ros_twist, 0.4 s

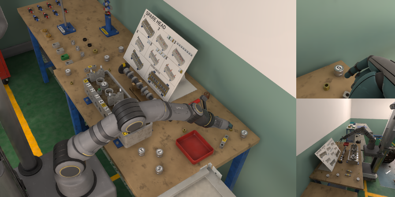R 691 -94 76, 53 31 -79, 50 -87 -1, 42, tips 13 1 105, 13 76 106, 6 36 62. Base. Camera -53 -627 1101, 39 58 -72, 84 -55 2

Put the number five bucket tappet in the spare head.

twist: {linear: {x: 0.113, y: -0.127, z: -0.055}, angular: {x: 0.11, y: -0.18, z: -0.01}}
gripper: {position: 0.042}
thumb: {thumb_x: 0.000, thumb_y: 0.000, thumb_z: 0.000}
index: {index_x: 0.000, index_y: 0.000, index_z: 0.000}
middle: {middle_x: 0.000, middle_y: 0.000, middle_z: 0.000}
cmd_vel: {linear: {x: 0.000, y: 0.000}, angular: {z: 0.000}}
